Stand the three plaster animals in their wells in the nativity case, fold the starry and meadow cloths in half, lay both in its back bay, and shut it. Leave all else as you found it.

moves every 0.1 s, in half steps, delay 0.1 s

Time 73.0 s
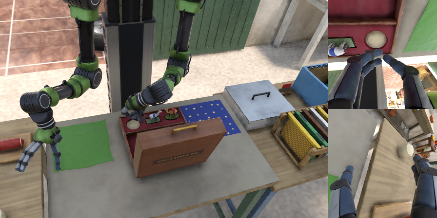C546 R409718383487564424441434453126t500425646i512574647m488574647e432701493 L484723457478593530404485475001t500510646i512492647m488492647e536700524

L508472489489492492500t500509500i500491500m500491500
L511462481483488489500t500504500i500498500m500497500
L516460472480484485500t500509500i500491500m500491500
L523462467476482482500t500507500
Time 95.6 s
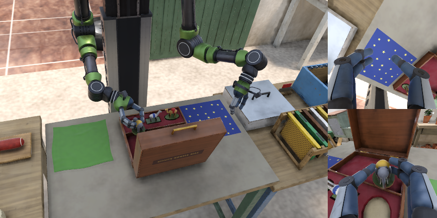C546 R491720445562523425423496436027t500479645i512523646m488522647e419674551 L602713467502600492433495426040t500529645i512472647m488472647e549679539

R474504555
R476506551
R479504543
R483502534
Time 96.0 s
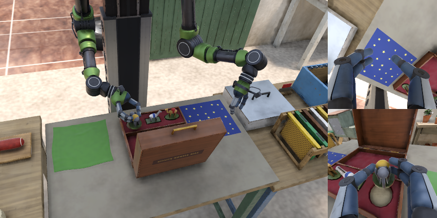C546 R487721454562523425423496436027t500479645i512522646m488522647e418670558 L602713467502600492433495425040t500529645i512472647m488472647e549679539

R486502526
R491506519
R493510517
R494512513
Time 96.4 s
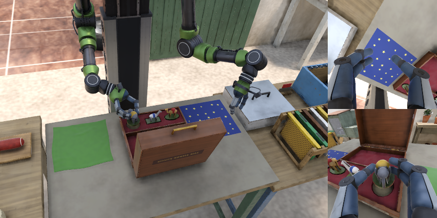C546 R485722458562523425423496436027t500479645i512522646m488522647e419668563 L602713467502600492433495425040t500529645i512472647m488472647e549679539

R495512509
R497510506
R498510502
hold
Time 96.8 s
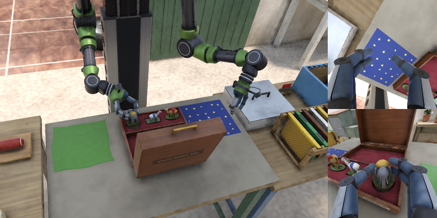C546 R485724460562523425423496436027t500479645i512522646m488522647e419668563 L602713467503600492433495425040t500529645i512472647m488472647e549679539

hold
hold
R499502504
R499506504
R501510506
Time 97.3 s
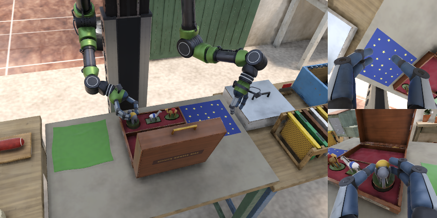C546 R485725460562523425423496436027t500479645i512522646m488522647e419668563 L602713467502600492433495425040t500529645i512472647m488472647e549679539

R501510504
R499510504
R497510504
R498510502
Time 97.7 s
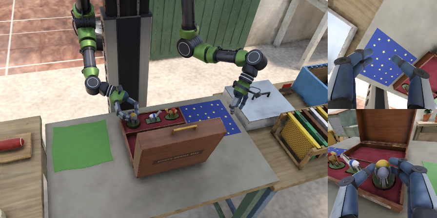C546 R485727460562523425423496436027t500479645i512522646m488522647e419668562 L602713467502600492433495425040t500529645i512472647m488472647e549679539

R498508502
hold
hold
R500500502
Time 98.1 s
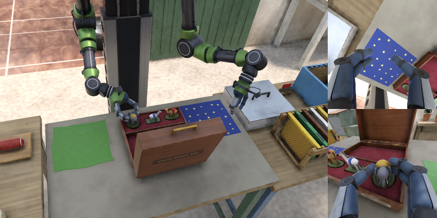C546 R485728460562523425423496436027t500479645i512522646m488522647e419669561 L602713467502600492433495425040t500529645i512472647m488472647e549679539

hold
hold
Rt500510497i500490497m500490497
Rt500504499i500497499m500496499
Rt500499500i500501500m500501500
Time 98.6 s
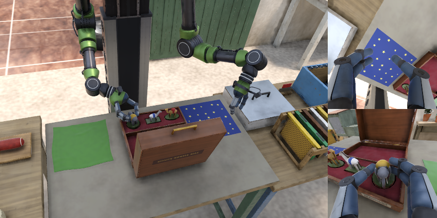C546 R485728460562523425423496436027t500478645i512522646m488522647e419669561 L602713467502600492433495425040t500529645i512472647m488472647e549679539

Rt500498500i500502500m500502500
Rt500497500i500503500m500503500
Rt500496500i500504500m500504500
Rt500490500i500509500m500509500
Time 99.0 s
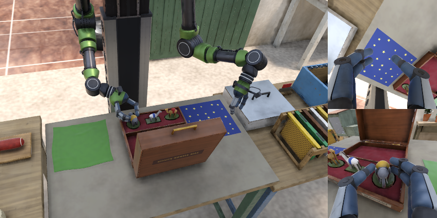C546 R485729460562523425423496436031t500476645i512524646m488524647e419669561 L602713467502600492433495425040t500529645i512472647m488472647e549679539

Ri500507500
hold
hold
hold
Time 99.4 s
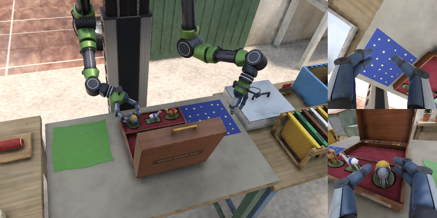C546 R485728460562523425423496436048t500467646i512532647m488532647e419669561 L602713467502600492433495425040t500529645i512472647m488472647e549679539

hold
R495490503
R493478505 L499498504500498500500
R493462507 L499500506500494500500
R495452509 L499500508500492500500
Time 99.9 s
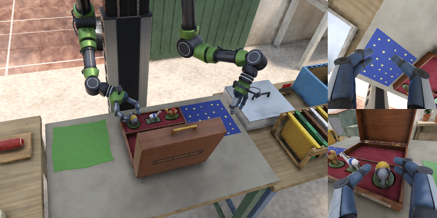C546 R484727461562523425423496436050t500466645i512533646m488533647e419668562 L602713467502600492434495425040t500529645i512472647m488472647e549679539

R495446507 L499500508500492500500
R495446505502500502500 L500498510500490500500
R502450502505494509500 L500500510502486500500
R510458501509488520500 L500500512502484500500t500501500i500499500m500499500
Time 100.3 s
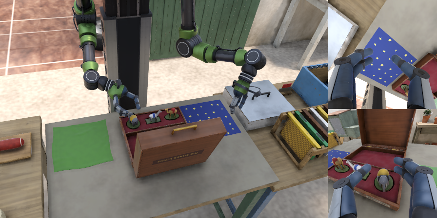C546 R484719462562524425423496436050t500466645i512533646m488533647e419665567 L603713468503600492437495422040t500529645i512472647m488472647e548680540

R524464502512482528500 L500502512502482500500
R538468504513480532500 L498504514502482502500
R552468504513480532500 L500508514500480502500
R564472506513480532500 L500508514500480500500t500501500
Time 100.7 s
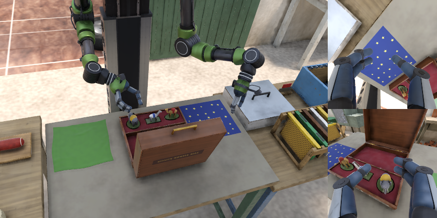C546 R487712462564537432431490429050t500466645i512533646m488533647e415665566 L603714470503600493446496416042t500530645i512471647m488471647e546680542

R572474507515478533500 L500508516502480500500
R578480508515478535500 L498508516502482500500
R580486508515478535500 L500510516502480502500
R582492506515478535500 L500512516502480502500t500501500i500499500m500499500
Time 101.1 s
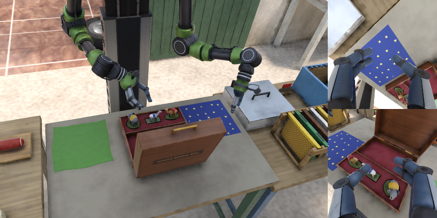C546 R499708464562555445443483419050t500466645i512533646m488533647e406671551 L603715473503600494456496410042t500531645i512471647m488471647e544681544

R588498507515478535500 L500514516500480500500
R594498508515478535500 L498514516500480500500
R601500511515478535500 L500514516500480500500i500499500
R609504514517478535500 L499516518502480502500t500501500m500499500
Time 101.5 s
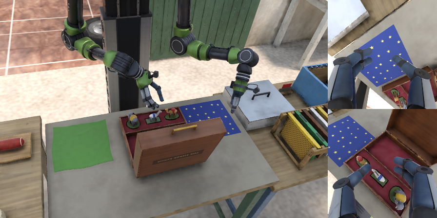C546 R514708465555572458458480411050t500466645i512533646m488533647e414679531 L603718475503600495467496406044t500531645i512470647m488470647e541681546

R615508517517478535500 L501518518502480502500
R615512517515478535500 L501520518502478500500i500499500m500499500
R609512516515478533500 L499522518502478500500
R601510515515478533500 L495522518502480500500t500501500i500499500m500499500
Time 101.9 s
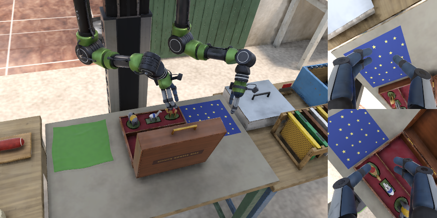C546 R534710467543586471474481405050t500466645i512533646m488533647e435681513 L603721478502600497480497402045t500532645i512470647m488470647e538681548

R585510513515478533500 L495524518500480500500
R573516513515478533500 L497524518500480500500i500499500m500499500
R561534511515480533500 L497530520502478502500
R555554512515480533500 L499532520502476502500t500501500i500499500m500499500
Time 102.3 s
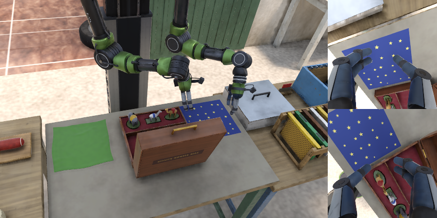C546 R550713470528595484490486401050t500466645i512533646m488533647e458676501 L603726481502600498492498400047t500533645i512469647m488469647e535681551

R545570509513480532500 L499536520502474502500
R535576507514480530500 L499536518502474500500
R519574505511484524500 L497534518502478500500
R505566505508488517500 L498530516502480500500i500499500m500499500
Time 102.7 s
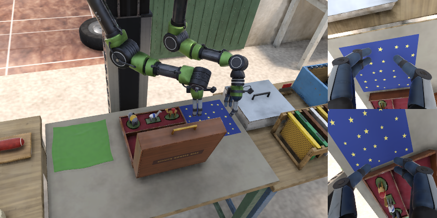C546 R558724472509599495504494400050t500466645i512533646m488533647e476667494 L603732484500600499507499400048t500533645i512468647m488468647e532681553

R497558506504494511500 L496526514500484500500
R495546505503496507500 L498520512500486500500
R495534503 L497514510500490500500
R493524503502498502500 L497508506500492500500
